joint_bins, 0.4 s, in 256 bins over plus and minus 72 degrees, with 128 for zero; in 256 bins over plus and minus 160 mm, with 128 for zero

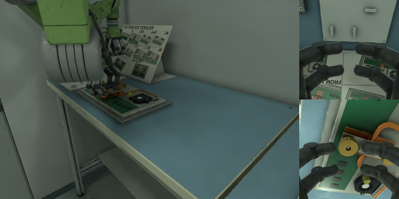R joints -61 -22 18 112 118 139 162, 242 16 38, 13 -7 -99, 91 39 9, 33, tips 19 -24 131, 18 24 131, -18 24 131, -18 -24 131. L joints 17 -4 35 84 114 155 8, 463 317 106, 0 0 -100, -2 100 0, 15, tips 18 15 130, 18 -16 131, -18 -15 130, -18 15 130. Torso joints 835. Base. Camera -62 -585 283, 59 70 -39, 76 -65 -1

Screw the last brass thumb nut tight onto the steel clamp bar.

128 126 132 126 131 122 89 65 128 128 128 128 128 128 128 128 128 128 128 128 128 128 128 128 128 128 128 31 128 128 128 128 128 128 128 128 128 128 128 128 128 128 128 128
